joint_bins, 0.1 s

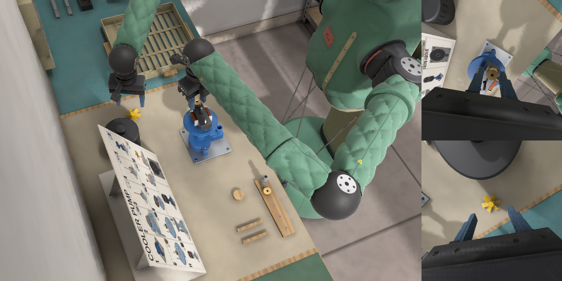R joints 114 22 -121 86 -66 72 -14, 871 -56 74, 0 0 -100, 92 -38 0, 68. L joints 104 39 -88 112 104 -96 2, 690 94 192, 0 0 -100, -94 -33 0, 33. Torso joints 553. Base. Camera 987 878 1306, -22 -49 -85, -94 34 5

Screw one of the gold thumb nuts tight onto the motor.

128 128 128 128 128 128 128 158 129 128 126 128 129 130 169 77 129 128 128 128
